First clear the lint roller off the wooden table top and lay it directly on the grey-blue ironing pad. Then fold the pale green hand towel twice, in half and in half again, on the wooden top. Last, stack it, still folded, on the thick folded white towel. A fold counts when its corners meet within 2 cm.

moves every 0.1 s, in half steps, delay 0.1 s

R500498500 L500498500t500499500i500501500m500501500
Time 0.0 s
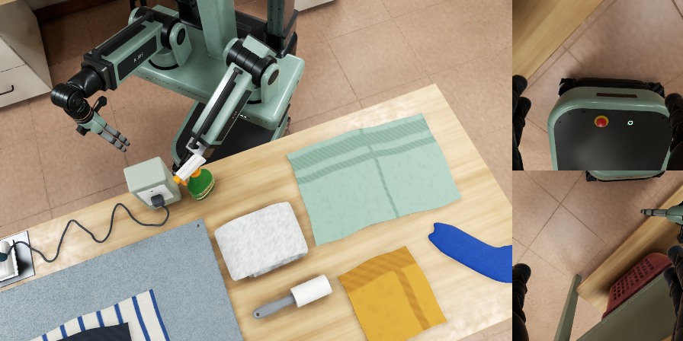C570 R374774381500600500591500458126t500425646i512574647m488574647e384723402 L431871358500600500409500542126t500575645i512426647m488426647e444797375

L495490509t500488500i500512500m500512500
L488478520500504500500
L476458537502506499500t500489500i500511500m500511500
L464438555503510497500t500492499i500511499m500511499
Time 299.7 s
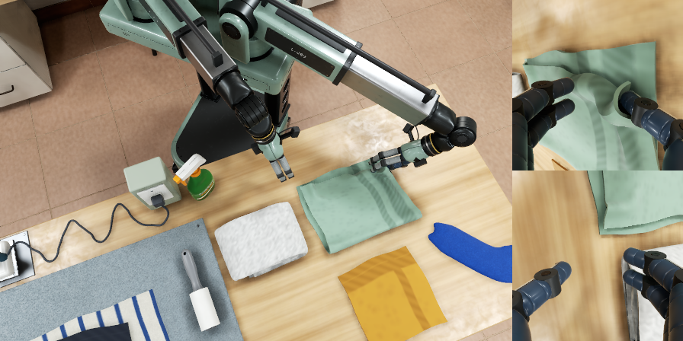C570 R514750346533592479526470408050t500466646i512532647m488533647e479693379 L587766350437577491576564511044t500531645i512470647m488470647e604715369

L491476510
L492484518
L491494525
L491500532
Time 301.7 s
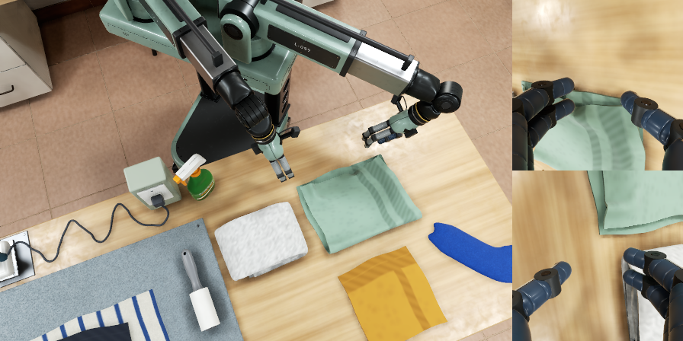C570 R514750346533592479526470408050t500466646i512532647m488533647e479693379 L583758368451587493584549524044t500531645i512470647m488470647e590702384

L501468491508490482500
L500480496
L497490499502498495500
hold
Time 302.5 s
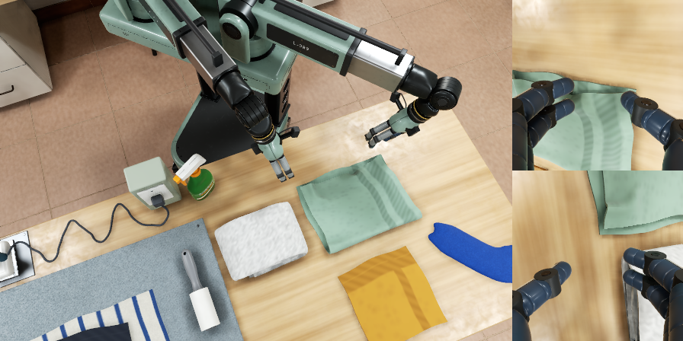C570 R514750346533592479526470408050t500466646i512532647m488533647e479693379 L584752366462593495587537533044t500531645i512470647m488470647e585695382

L483500479507470491500
L480500476507464491500
L479498474507460491500
L478500472507460491500
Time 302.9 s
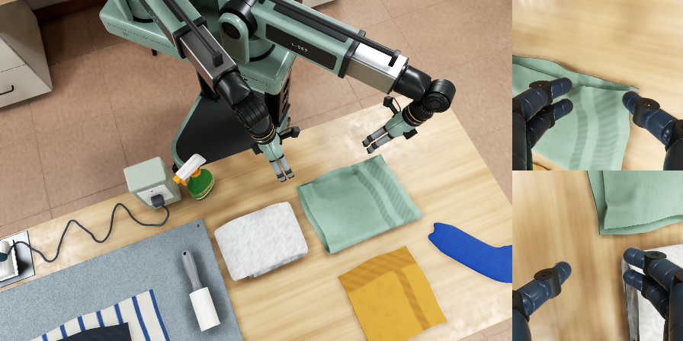C570 R514750346533592479526470408050t500466646i512532647m488533647e479693379 L582753363468594493582532548047t500533645i512468647m488468647e580695380

L478500472509458490500
L478500472509460490500
L478500472509460490500
L478500472508460488500
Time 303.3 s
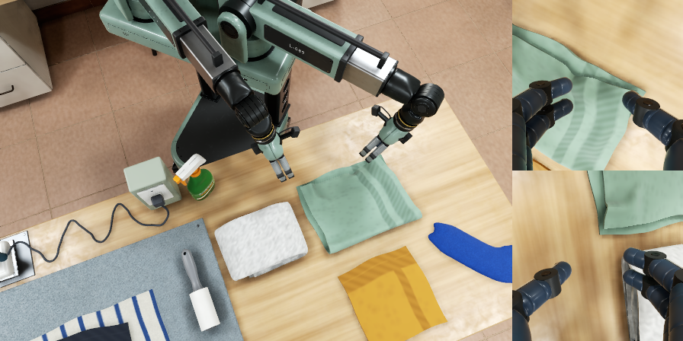C570 R514750346533592479526470408050t500466646i512532647m488533647e479693379 L579753358475596490569525568047t500533645i512468647m488468647e573694378

L478500472508458488500
L478500472508458488500
L478500472507458491500
L478500472507460491500
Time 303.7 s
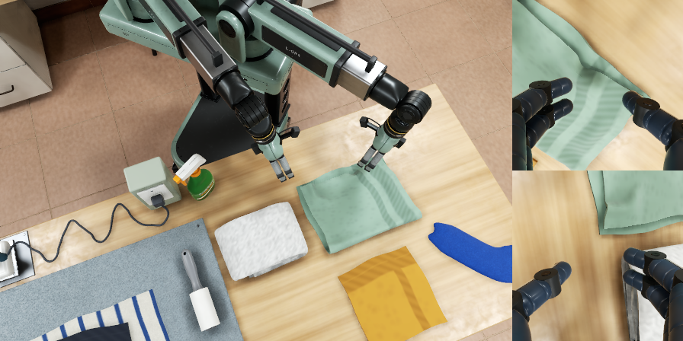C570 R514750346533592479526470408050t500466646i512532647m488533647e479693379 L576754353484598491552517584047t500533645i512468647m488468647e566694375

L478500472507460491500
L477500470509460490500
L477502470509460490500
L478504472509460490500
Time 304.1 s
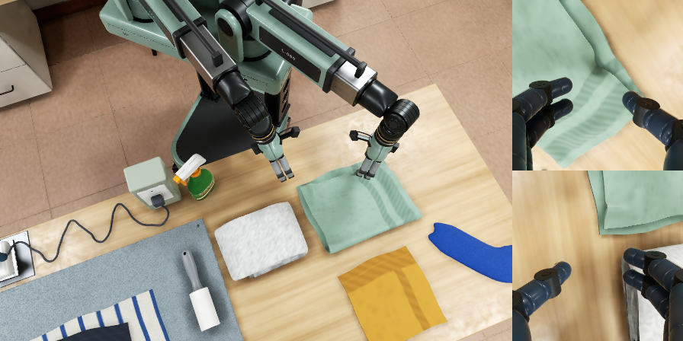C570 R514750346533592479526470408050t500466646i512532647m488533647e479693379 L573754348492599492531510595047t500533645i512468647m488468647e560693370

L481506473507460491500
L482510475505462491500
L483516479503464497500
L482522481501464497500
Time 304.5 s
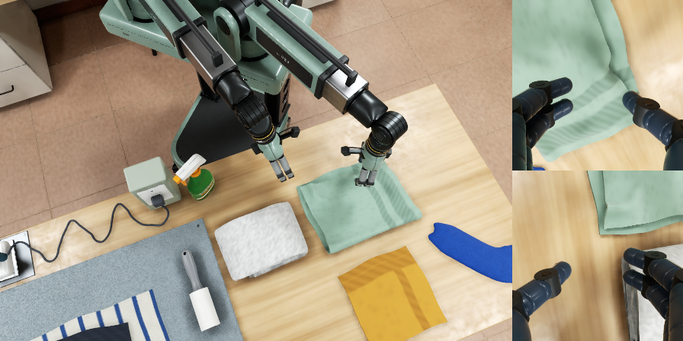C570 R514750346533592479526470408050t500466646i512532647m488533647e479693379 L570755344499600496508504600047t500533645i512468647m488468647e554694365

L482526481500464500500
L482528481500466500500
L484528482500466500500
L484528482500466500500
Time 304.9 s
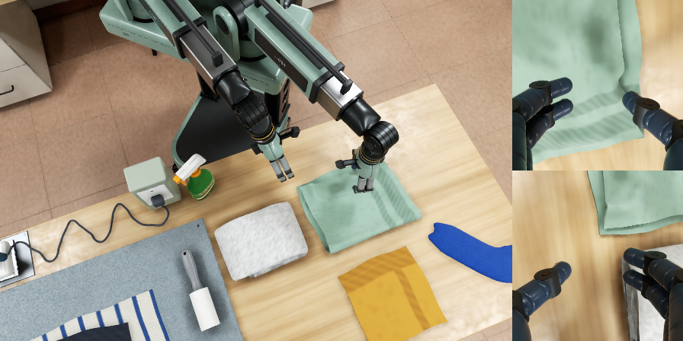C570 R514750346533592479526470408050t500466646i512532647m488533647e479693379 L567760340500600497487503599047t500533645i512468647m488468647e551698362

L485526484500468500500
L487528488500476500500
L491530493500484500500
L495532498
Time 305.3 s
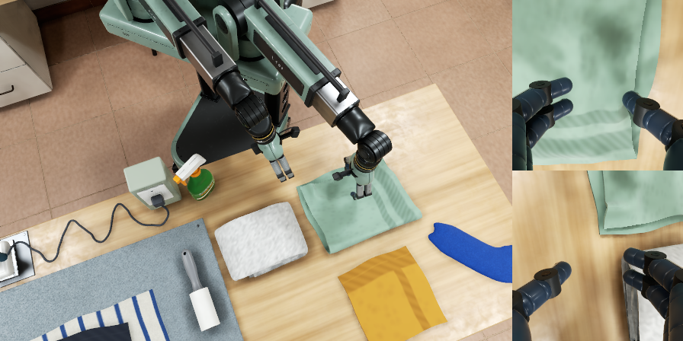C570 R514750346533592479526470408050t500466646i512532647m488533647e479693379 L565765338501600497468503595047t500533645i512468647m488468647e550702359

L497532499
L497520499
hold
hold
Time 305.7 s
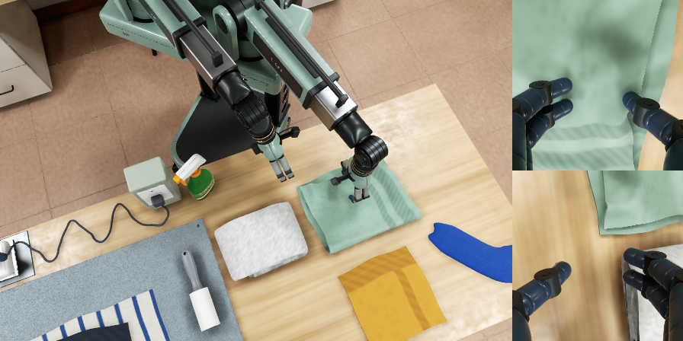C570 R514750346533592479526470408050t500466646i512532647m488533647e479693379 L565771337501600497465503594047t500533645i512468647m488468647e549706359

L498498501
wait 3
L498498501
L498502501
L498508501
L498508501
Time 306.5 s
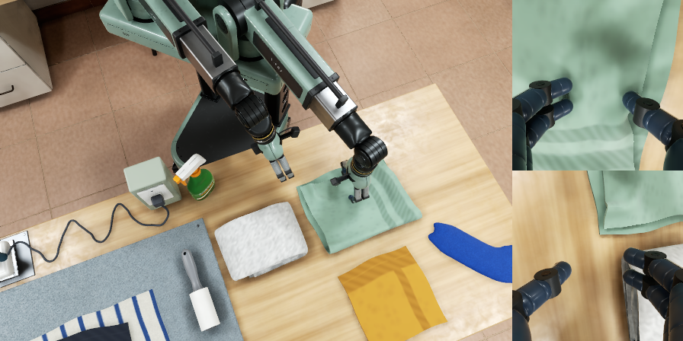C570 R514750346533592479526470408050t500466646i512532647m488533647e479693379 L565771337501600497465503594047t500533645i512468647m488468647e549707359

L497508499
hold
hold
hold
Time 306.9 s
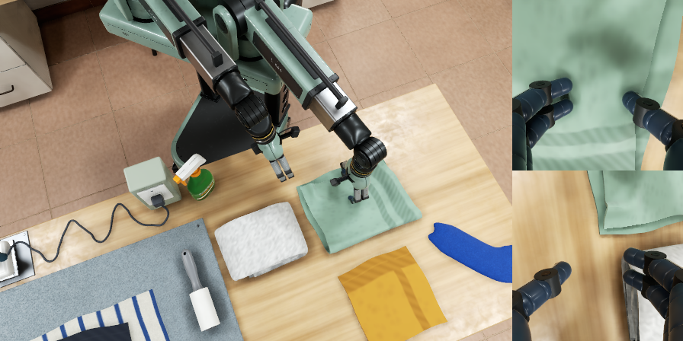C570 R514750346533592479526470408050t500466646i512532647m488533647e479693379 L565773337501600497465503594047t500533645i512468647m488468647e549708359

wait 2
L498502501t500503501i500497500m500497500
L497502503t500504501m500496500
L495504504t500507501i500494500m500494500
L496504506t500507500i500494500m500494500
L496502506t500510500i500492500m500492500
L496502506t500511500i500493500m500493500
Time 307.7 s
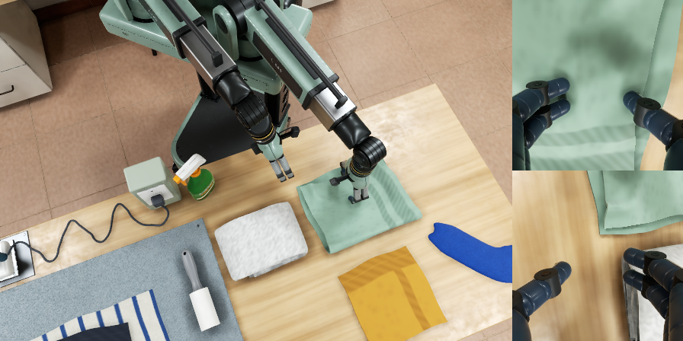C570 R514750346533592479526470408050t500466646i512532647m488533647e479693379 L565773338501600497465503594051t500534645i512465646m488465646e549708359

L496502506t500513500i500491500m500491500
L496504506t500511500
L497502508t500511500i500491500m500492500
L497502508t500510500
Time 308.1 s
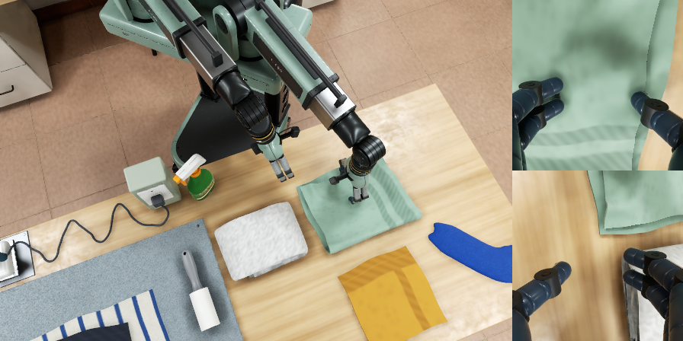C570 R514750346533592479526470408050t500466646i512532647m488533647e479693379 L564773338501600497465503594066t500542645i512459646m488458646e549708360

L496502506m500494500
Lm500496500
Lt500499500i500502500m500501500
Lt500492500i500507500m500507500
Lt500486499i500512500m500511500
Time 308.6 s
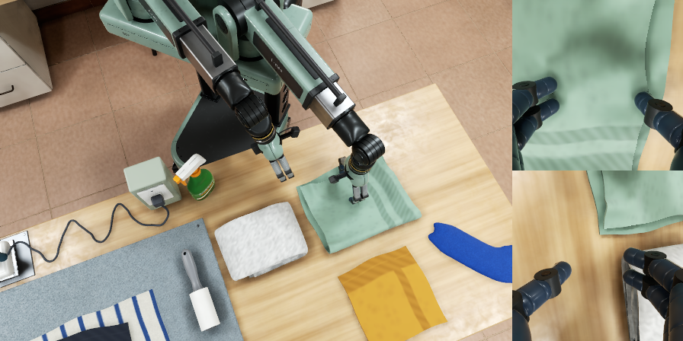C570 R514750346533592479526470408050t500466646i512532647m488533647e479693379 L564773339501600497465503594073t500544645i512454646m488455646e548708361

Lt500485499i500512500m500512500
Lt500489499
Lt500494500i500507500m500507500
Lm500506500
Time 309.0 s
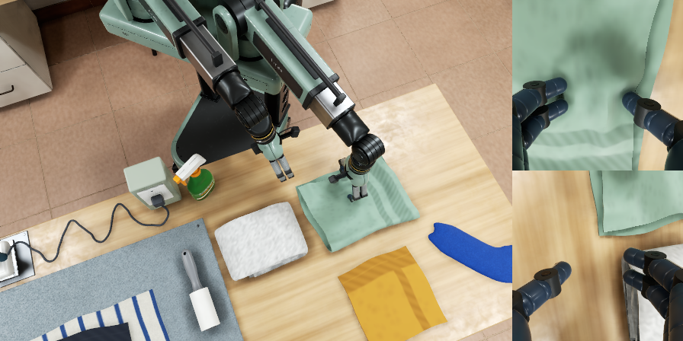C570 R514750346533592479526470408050t500466646i512532647m488533647e479693379 L564773339501600497465503594050t500531644i512464646m488464646e548708361

Lt500499501
hold
hold
R484494498502500506500 L498500501m500502500
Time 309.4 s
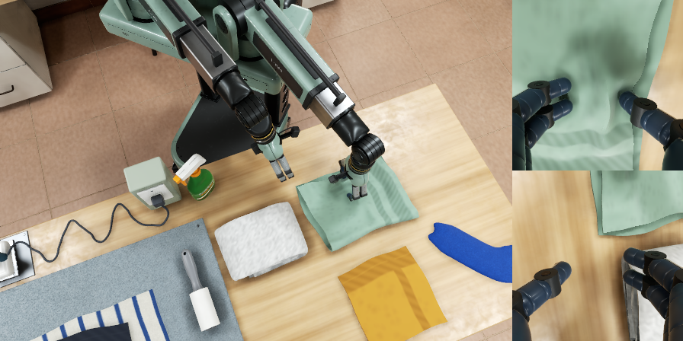C570 R514750346533592479526470408050t500466646i512532647m488533647e479693379 L564773339501600497465503594044t500529645i512467646m488468646e548708361

R471490497504498511500 L498494501t500503500i500500501m500499500
R458484493506498515500 L498480501t500516501i500488500m500487500
R454482492507498517500 L498468501500498500500t500532501i500472500m500471500
R454482492507498517500 L499466498500488500500t500536500i500469500m500470500
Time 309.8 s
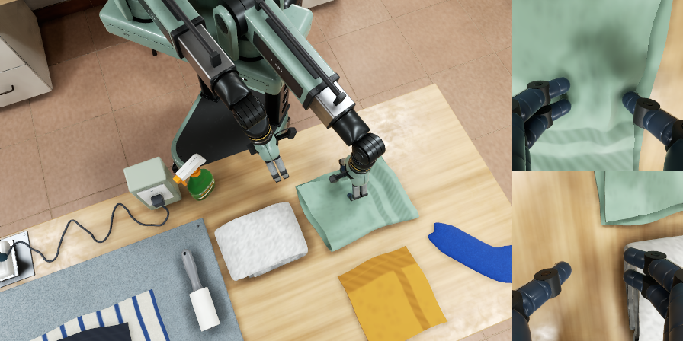C570 R510748345527594482528474408050t500466646i512532647m488533647e479692377 L564771339501600497465503594057t500537646i512463647m488463647e548707361

R459484495506498515500 L500472496500476500500t500524499i500476499m500476499
R471488497504498509500 L503482490500466500500t500513499i500487499m500487499
L504486488500462500500t500506500
L504488488500460500500
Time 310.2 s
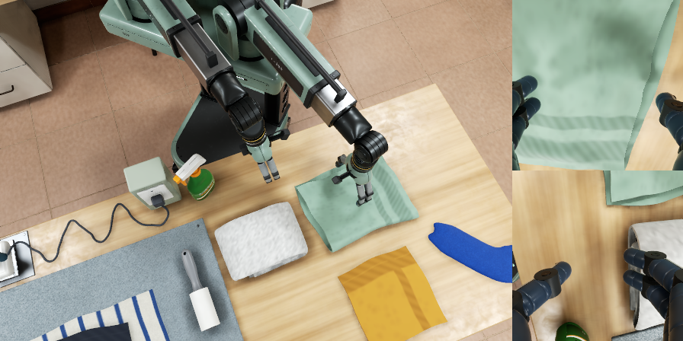C570 R503746344520597485531479407050t500466646i512532647m488533647e477688374 L565767338501600497452503588115t500567645i512434647m488435647e549703361

L505488490503460501500t500501500
L503490490503458501500t500499500
L504490488503458501500
L502488488500458500500
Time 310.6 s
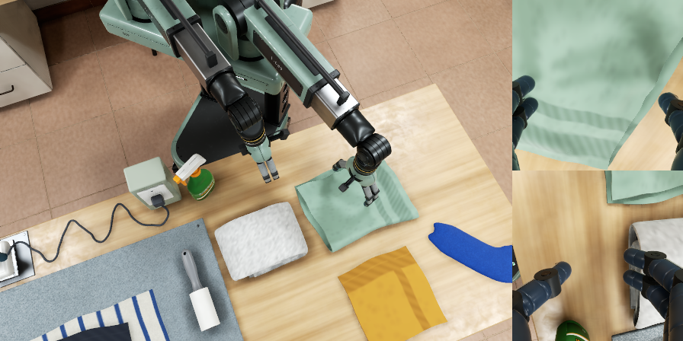C570 R503746344520597485532479407050t500466646i512532647m488533647e477688374 L566765337501600498433502574118t500568646i512433647m488433646e550702358

L504488488500460500500
L505488490500460500500
L505488490500460500500
L503490490500460500500
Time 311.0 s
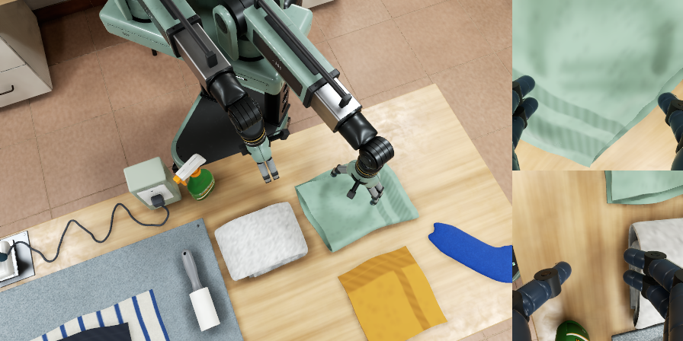C570 R503746344520597485532479407050t500466646i512532647m488533647e477688374 L567764335501600499417502555118t500568646i512433647m488433646e551701356

L503494490500460500500
L503498490501460502500
L501502491500462500500
L502504493500462500500
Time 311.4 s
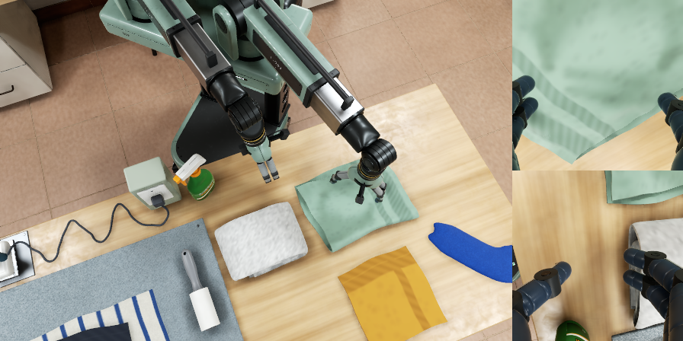C570 R503746344520597485532479407050t500466646i512532647m488533647e477688374 L567763333501600499406501534118t500568646i512433647m488433646e552700354

L502504493500464500500
L502504493500464500500
L501504491500464500500
L501504491500462500500
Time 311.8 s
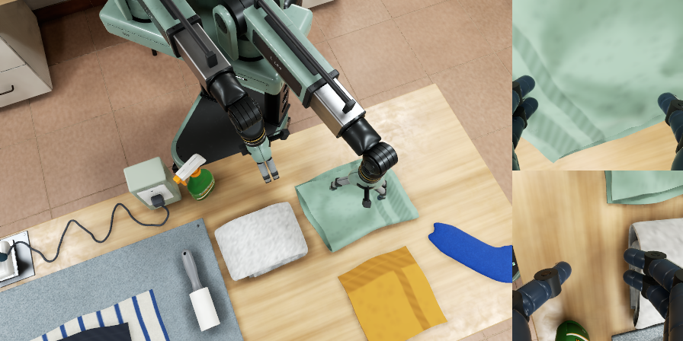C570 R503746344520597485532479407050t500466646i512532647m488533647e477688374 L568764331501600500401501513118t500568646i512433647m488433646e552701352

L502502493500462500500
L502502493500462500500
L502504493500462500500
L501504491502464499500
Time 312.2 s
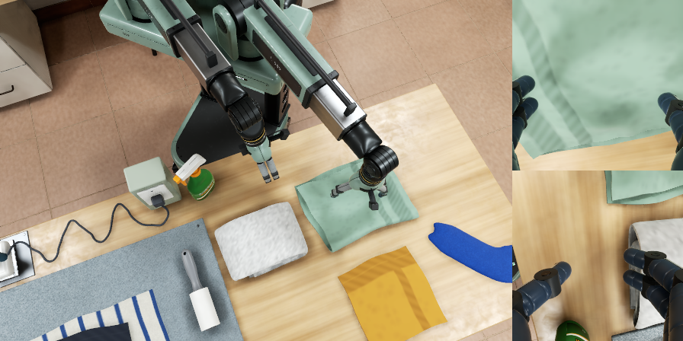C570 R503746344520597485532479407050t500466646i512532647m488533647e477688374 L569765330501600500401501490118t500568646i512433647m488433646e553702351

L502504493501464497500
L502504493499466498500
L500506494500468500500
L500512494500476500500
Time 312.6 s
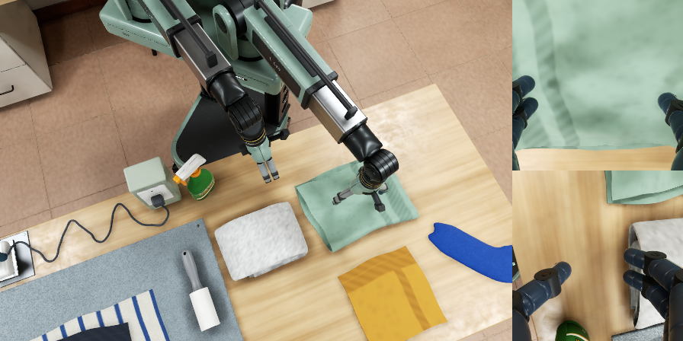C570 R503746344520597485532479407050t500466646i512532647m488533647e477688374 L569766329502600501405502469118t500568646i512433647m488433646e553703349

L499520496500484500500
L499526498
L498528501
L498518501
